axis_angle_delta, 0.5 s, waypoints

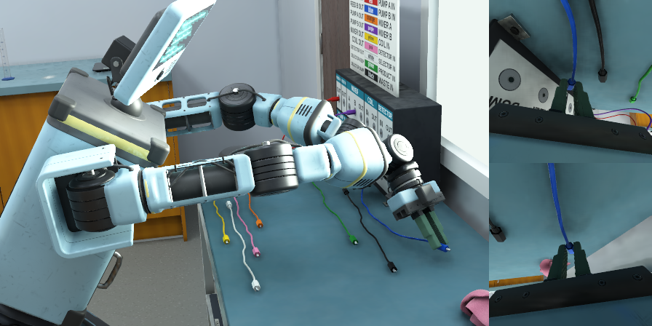R 752 -248 903, 29 -58 -76, 89 46 -1, 13. L 717 160 896, 33 55 -76, -85 53 1, 13. Base. Camera 219 -1512 1540, 10 94 -32, 99 -13 -6

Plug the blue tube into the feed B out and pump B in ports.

right position: -5.1 7.4 9.0; rotation: 0.01 0.00 1.00 16.6; gripper: 0.0
left position: -3.8 1.0 8.8; rotation: -0.02 0.01 -1.00 14.1; gripper: 0.0
base: 0.0 0.0 0.0
